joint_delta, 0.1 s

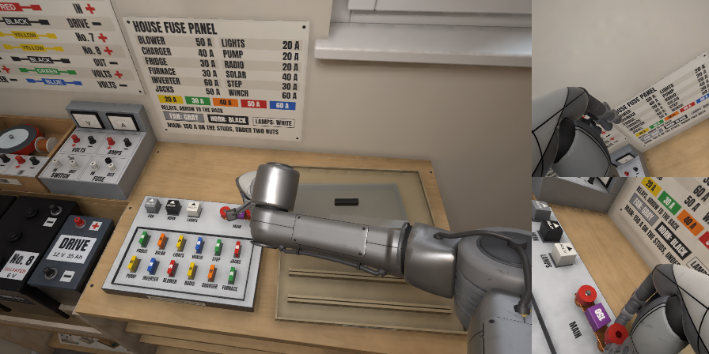R joints 57 44 -81 95 34 -44 59, 695 -121 73, 0 1 -100, 91 42 0, 10, tips 16 32 134, 16 69 135, 7 49 67, -11 46 60. L joints 98 41 -49 93 70 -105 66, 688 70 619, 0 0 -100, -100 0 0, 104, tips 9 10 133, 25 -112 135, 7 -113 135, -11 -113 131. Torso joints 834. Base. Camera 257 -187 711, 65 4 -76, 2 -100 -3

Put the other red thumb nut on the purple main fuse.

R499498500497500502499490t496513496i502487496m500500500r500499500 B500500500
